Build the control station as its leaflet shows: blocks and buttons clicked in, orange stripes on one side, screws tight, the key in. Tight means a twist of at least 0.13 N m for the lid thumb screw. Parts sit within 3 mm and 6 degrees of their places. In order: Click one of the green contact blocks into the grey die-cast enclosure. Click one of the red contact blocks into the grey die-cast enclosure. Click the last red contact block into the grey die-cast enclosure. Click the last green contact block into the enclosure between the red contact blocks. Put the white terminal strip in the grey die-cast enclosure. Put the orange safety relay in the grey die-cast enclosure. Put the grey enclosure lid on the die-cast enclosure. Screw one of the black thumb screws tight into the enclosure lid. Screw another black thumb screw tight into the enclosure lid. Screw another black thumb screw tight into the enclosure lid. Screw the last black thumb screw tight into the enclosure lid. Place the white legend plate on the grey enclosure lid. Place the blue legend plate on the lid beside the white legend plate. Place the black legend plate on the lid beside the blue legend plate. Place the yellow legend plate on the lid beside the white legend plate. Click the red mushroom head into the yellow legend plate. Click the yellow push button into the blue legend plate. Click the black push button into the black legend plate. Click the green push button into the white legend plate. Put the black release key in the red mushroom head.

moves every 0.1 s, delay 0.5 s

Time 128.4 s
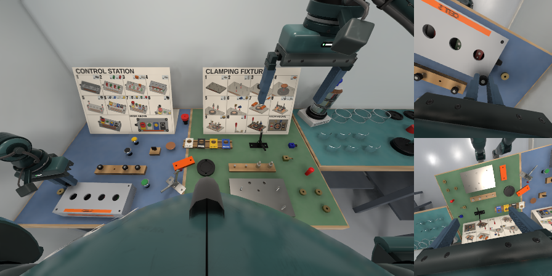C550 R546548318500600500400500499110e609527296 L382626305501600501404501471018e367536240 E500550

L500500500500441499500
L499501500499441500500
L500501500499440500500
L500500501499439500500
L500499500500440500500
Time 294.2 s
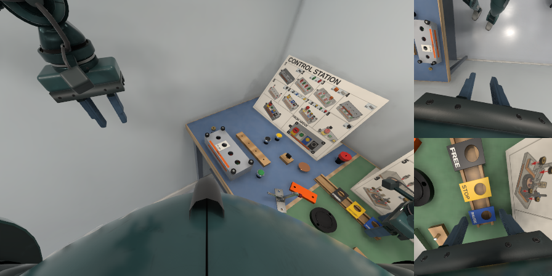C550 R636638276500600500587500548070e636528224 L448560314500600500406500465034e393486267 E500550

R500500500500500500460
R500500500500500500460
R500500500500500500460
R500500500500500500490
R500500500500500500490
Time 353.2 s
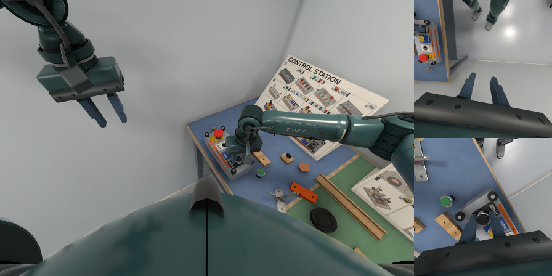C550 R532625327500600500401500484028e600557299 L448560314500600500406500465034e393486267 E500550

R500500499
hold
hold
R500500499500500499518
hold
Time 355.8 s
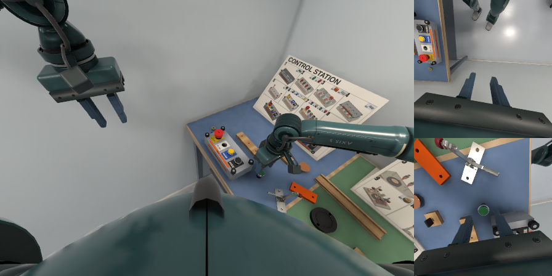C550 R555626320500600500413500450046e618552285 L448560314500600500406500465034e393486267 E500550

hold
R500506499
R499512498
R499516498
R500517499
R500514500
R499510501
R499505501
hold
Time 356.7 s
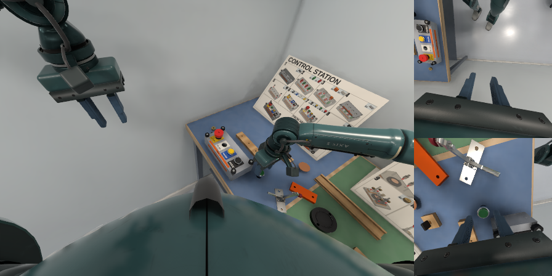C550 R555630319500600500413500450046e618553285 L448560314500600500406500465034e393486267 E500550

hold
R501500500500500500460
R500500500500500500460
R500500500500500500460
R500500500500500500466
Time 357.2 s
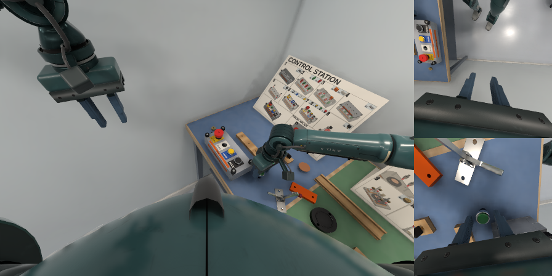C550 R554635320500600500413500450046e616556286 L448560314500600500406500465034e393486267 E500550

hold
hold
hold
hold
R500492499
R500483498
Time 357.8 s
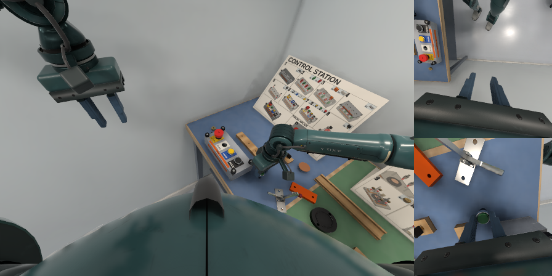C550 R554635320500600500413500450028e616556286 L448560314500600500406500465034e393486267 E500550

R499473499
R497467501
R493459505
R487455510
R475460521
R464469532e467488535
R456483538
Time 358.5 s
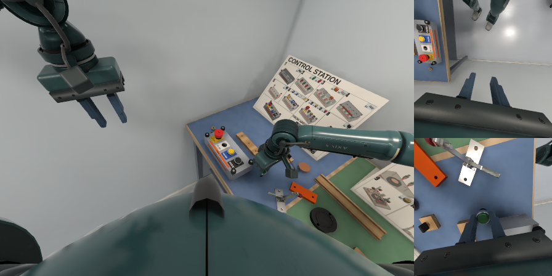C550 R555630319500600500413500450028e618553285 L448560314500600500406500465034e393486267 E500550

R454495539
R458502537
R464505533
R472512525
R480519517
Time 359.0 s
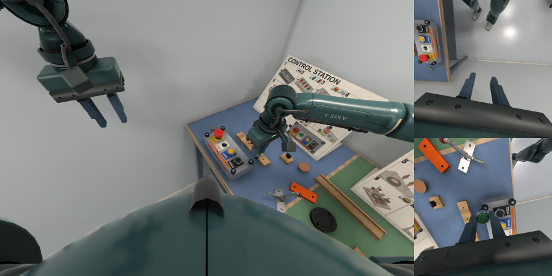C550 R546609326500600500413500450028e610546295 L448560315500600500406500465034e393486267 E500550

R489524509
R496525503
R499521500500501500500
R499514500
R500507499
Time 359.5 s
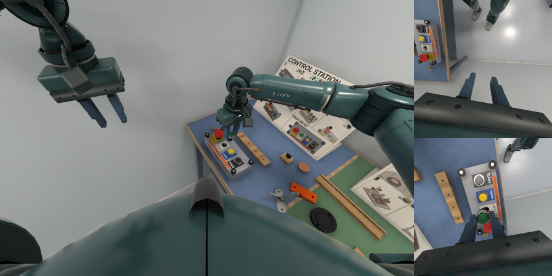C550 R523609346500600499413500450028e587547308 L448561314500600500406500465034e393486267 E500550

hold
R501500500
hold
hold
hold
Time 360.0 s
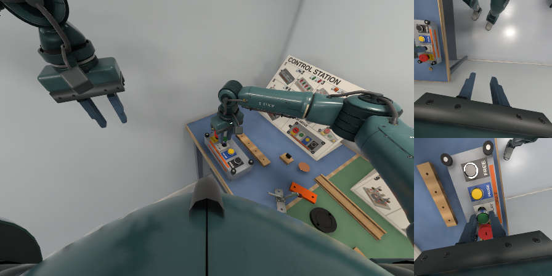C550 R519620348500600499413500451028e582552309 L448560314500600500406500465034e393486267 E500550

hold
R500500501
R501501502
R501503502
R501504501
R500505500
R500506500
R500506500
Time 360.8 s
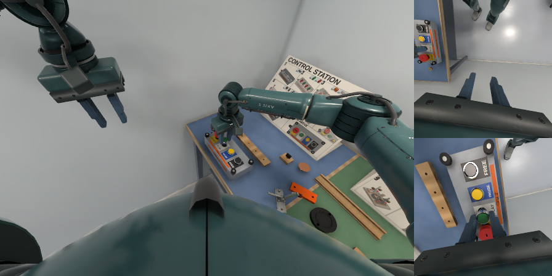C550 R520620348500600499413500451028e582553309 L448560314500600500406500465034e393486267 E500550

R499505501
R499504501
R499504501
R500505501
R500505500
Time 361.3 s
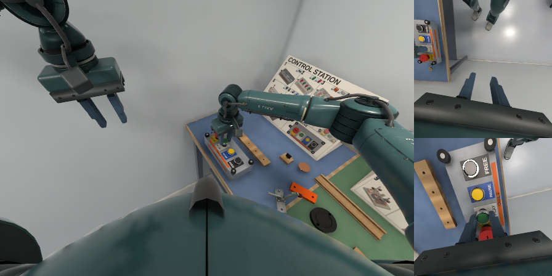C550 R520623349500600499413500451028e582554309 L448560314500600500406500465034e393486267 E500550

R500505500
R500505500
hold
R500502501
R500500501
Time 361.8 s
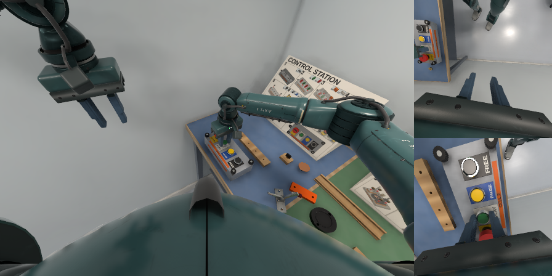C550 R520625349500600499413500451028e581555309 L448560314500600500406500465034e393486267 E500550

R500500501501500500500
hold
hold
R499500501500500500518
hold
hold
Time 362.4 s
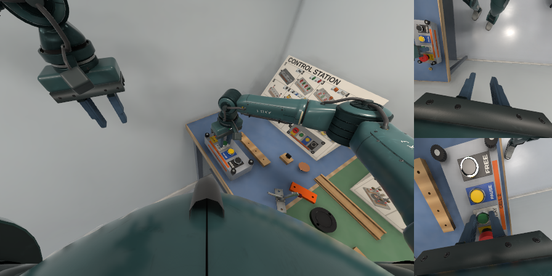C550 R520626349500600499413500451028e581555309 L448561314500600500406500465034e393486267 E500550

hold
R501499499
R501492499
R502485499500502500500
R509481499500511500500
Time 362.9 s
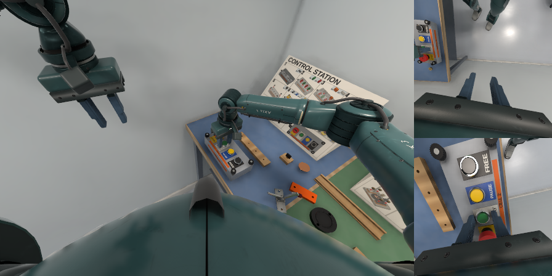C550 R520626349500600500413500451041e581555309 L448560314500600500406500465034e393486267 E500550

R515481498500519500500
R512488498500515500500
hold
hold
R500500500
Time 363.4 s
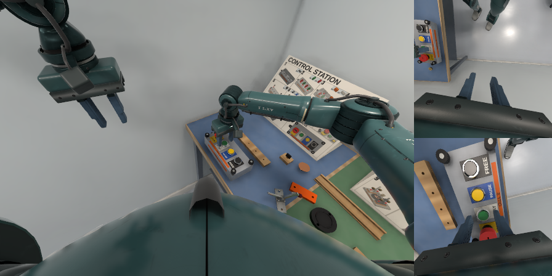C550 R521622349500600500411500454046e582554309 L448561314500600500406500465034e393486267 E500550

R503500499500503500478
R516498498500517500500
R529496496500532500500
R534497495500540500500
R533499495500541500500
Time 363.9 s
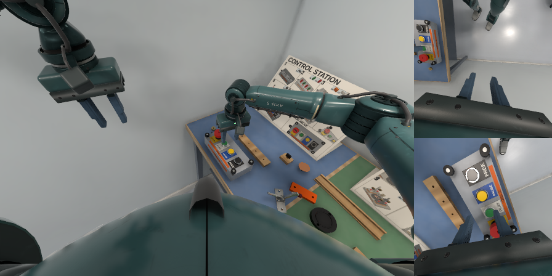C550 R525618348500600500405500469046e587552308 L448561314500600500406500465034e393486267 E500550

R531501496500541500500
R530501496500541500500
R529501495499541500500
R529501495500541500500
R528502495500541500500
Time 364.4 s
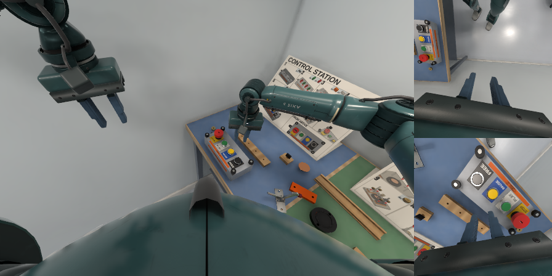C550 R536617346500600500401500517024e595551304 L448560314500600500406500465034e393486267 E500550

R528503495500541500500
R528501497500541500500
R528500498500541500500
R529500497500541500500
R530501496500541500500
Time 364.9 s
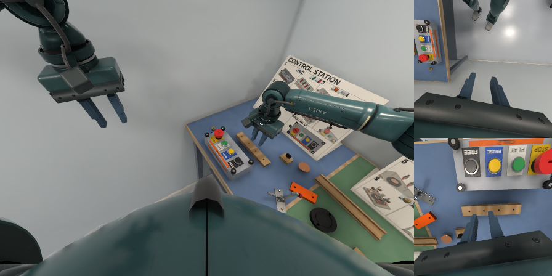C550 R552617344500600500441500581024e607552296 L448560314500600500406500465034e393486267 E500550

R530502495500541500500
R531502496500540500500
R532503496500539500500e513495484
R531506496500536500500
R525511497500530500500
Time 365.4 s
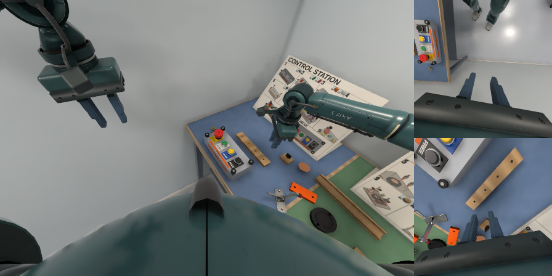C550 R568617343500600500515500599024e616552287 L448561314500600500406500465034e393486267 E500550

R518515497500522500500
R508514498500513500500
R501512499
R499507500
hold
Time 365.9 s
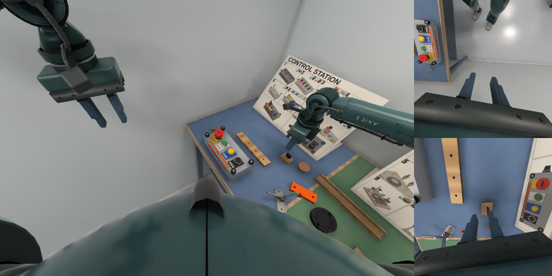C550 R585620341500600500576500565024e623551278 L448560314500600500406500465034e393486267 E500550

R500500500
hold
hold
hold
hold
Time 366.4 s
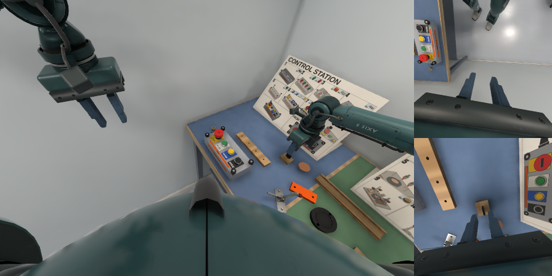C550 R588626341500600500586500552024e624553277 L448560314500600500406500465034e393486267 E500550

R500507501500501500500
R501513502500502500500
R501517502
R500517501
R500515500
R500511500
R500506500
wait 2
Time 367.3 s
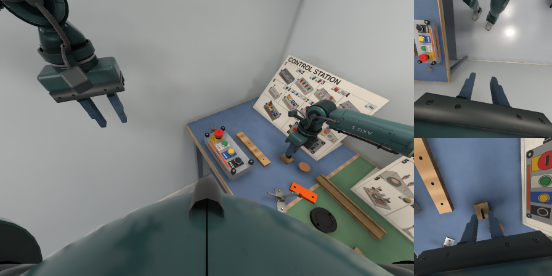C550 R588630341500600500587500550024e623554277 L448560314500600500406500465034e393486267 E500550

hold
R500500500500500500476
hold
hold
hold
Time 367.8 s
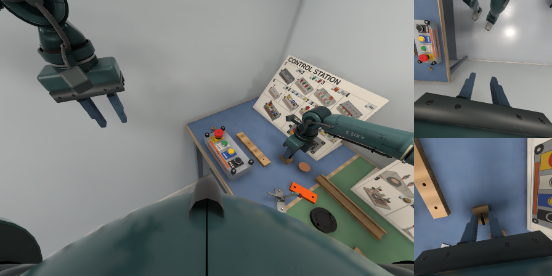C550 R588635341500600500586500550024e622556278 L448560314500600500406500465034e393486267 E500550

hold
hold
hold
hold
R500491500
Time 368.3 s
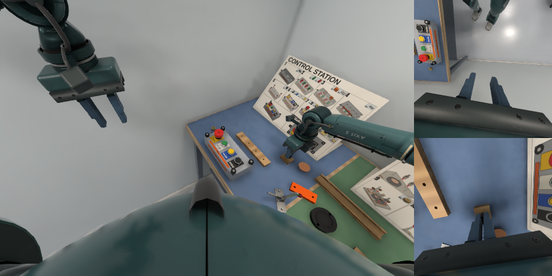C550 R588635341500600500586500550005e622556278 L448560314500600500406500465034e393486267 E500550

R500481500
R497472500
R491467500
R478466504
R464468509
R450477514
R441487517e469501537
R437492517500501500500
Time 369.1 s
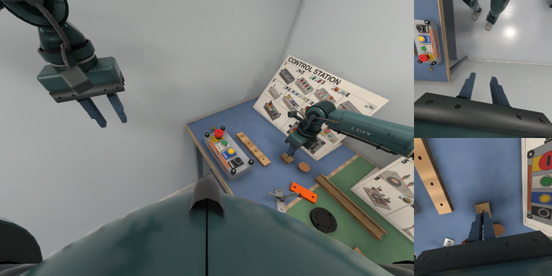C550 R588630341500600500586500550005e623554277 L448560314500600500406500465034e393486267 E500550

R435492516
R437491516
R440491517
R445493517
R450495515
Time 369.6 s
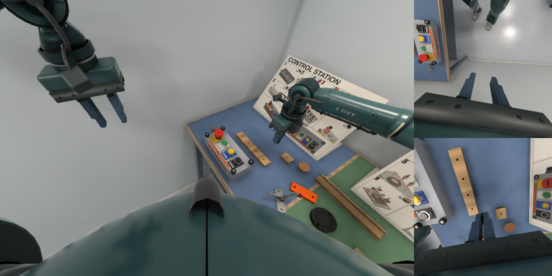C550 R566614346500600500586500550005e615552289 L448560314500600500406500465034e393486267 E500550

R457496513
R463498510
R469503508501501500500
R477507506
R488511503
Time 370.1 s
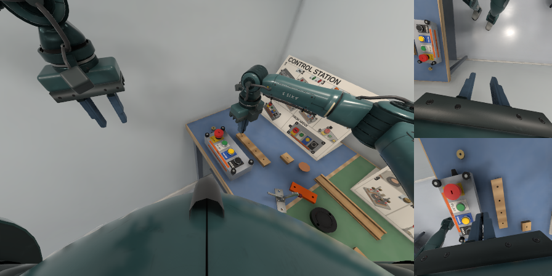C550 R533610355500600500587500549005e590553306 L448560314500600500406500465034e393486267 E500550

R497513502
R501509501
R501503500
hold
hold
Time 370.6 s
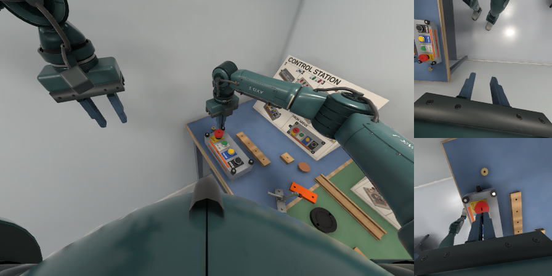C550 R514610360500600501587499549005e572553312 L448560314500600500406500465034e393486267 E500550

hold
hold
hold
R501500500
R502501500500499500500
R502502500
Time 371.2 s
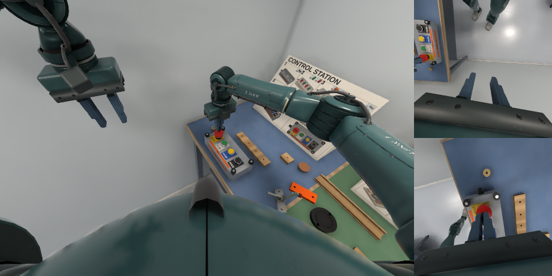C550 R513614361500600501587500549005e571554311 L448560314500600500406500465034e393486267 E500550

R501503500
R500504500
R500504499
R501504499
R501504500
R501505500
R501504500
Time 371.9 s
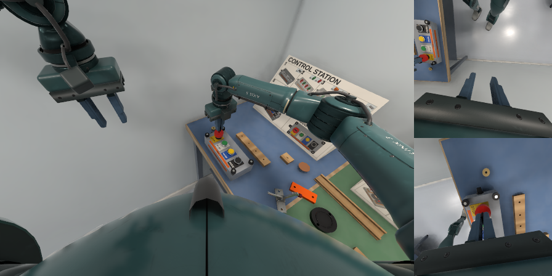C550 R514614361500600501587500550005e571555311 L448560314500600500406500465034e393486267 E500550

R501504500
R500504500
R500504500
hold
hold
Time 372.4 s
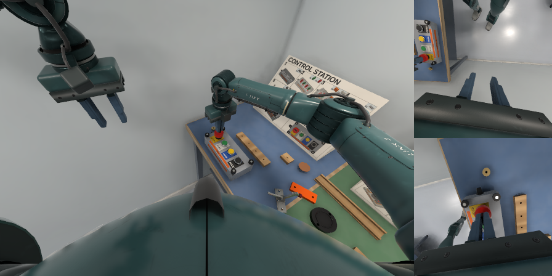C550 R514616361500600501587500550005e571556311 L448560314500600500406500465034e393486267 E500550

R500500500
hold
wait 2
R500500500500500500521
hold
hold
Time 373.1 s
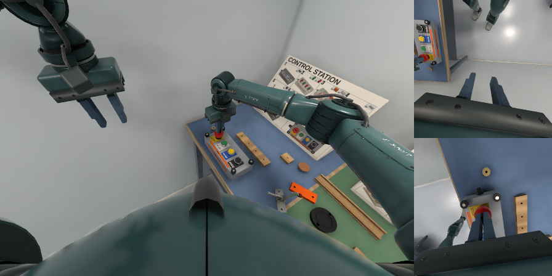C550 R514617361500600501587500550005e571556311 L448560314500600500406500465034e393486267 E500550

hold
hold
R500495500
R501488500
R502478499
R502472498
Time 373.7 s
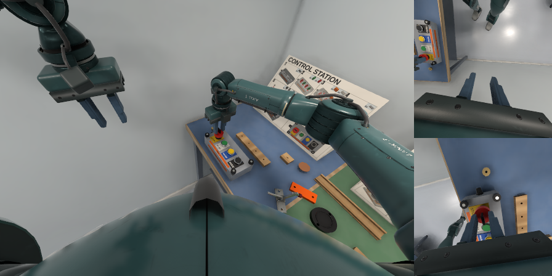C550 R514617361500600501587500550026e571556311 L448560314500600500406500465034e393486267 E500550

R501478498
hold
R500499500
hold
R500499500500500500534
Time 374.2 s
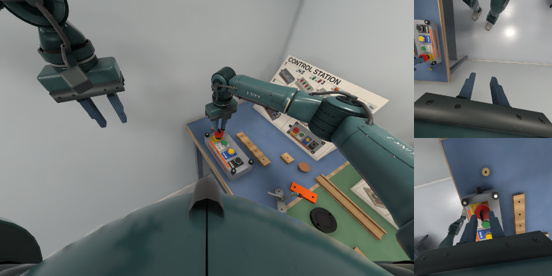C550 R514612360500600501587500550026e572554311 L448560314500600500406500465034e393486267 E500550

R501485498
R503467496
R503461495
R502464496
R502471496
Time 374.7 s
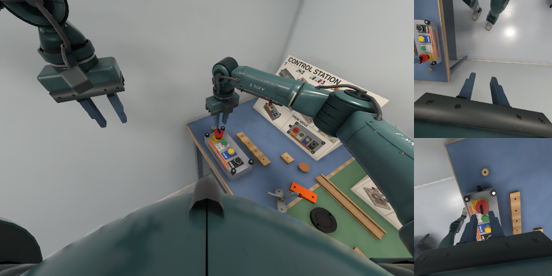C550 R515607360500600501587500549026e573551312 L448560314500600500406500465034e393486267 E500550

R502476497
R502482497
R501489498
R501495499
hold
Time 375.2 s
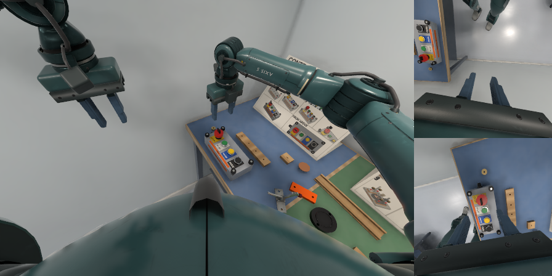C550 R516592358500600501587500549060e576544312 L448560315500600500406500465034e393486267 E500550

hold
hold
hold
hold
hold
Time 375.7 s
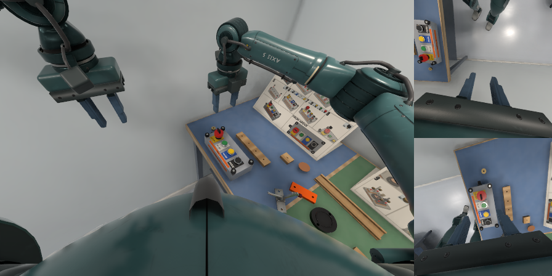C550 R517584357500600501587500550060e577540312 L448560314500600500406500465034e393486267 E500550

hold
hold
hold
hold
hold
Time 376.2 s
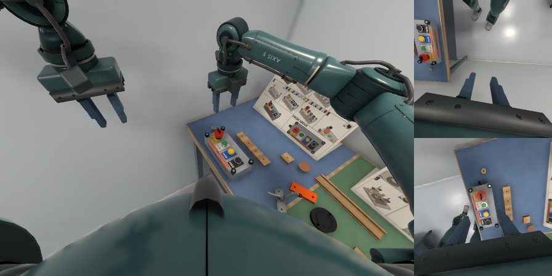C550 R517583357500600501587500549060e577540312 L448560314500600500406500465034e393486267 E500550

hold
hold
hold
hold
hold
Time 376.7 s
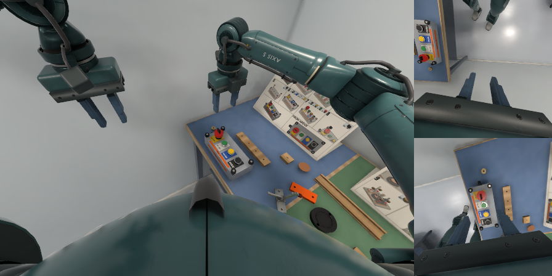C550 R517584357500600501587500549060e577540312 L448560314500600500406500465034e393486267 E500550

done
